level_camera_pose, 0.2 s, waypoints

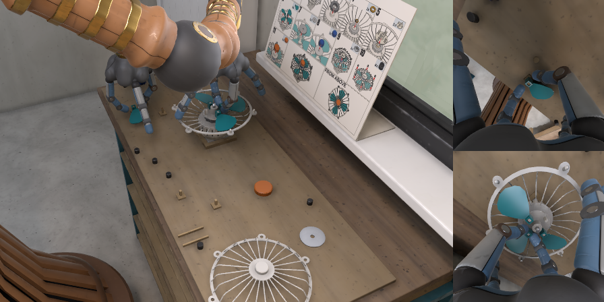R -11 706 1012, -3 100 -2, -49 1 87, 8, tips 0 -13 180, 129 0 170, 0 15 179, -128 0 170. L -279 779 1113, -3 100 6, 90 0 45, 30, tips 0 25 178, 146 0 158, 0 -25 179, -146 0 158. Base. Camera 819, 0 65 76, 100 0 0
R497677503497600498451501587008t500500500i500500500m500500500r500500500 L430695528497600506590500545030t500500500i500500500m500500500r500500500 B500500500

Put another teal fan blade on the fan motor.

R497677503497600498451501587000t500504498m500495497r500500501 L430695528497600506590500545029t500498500m500502500
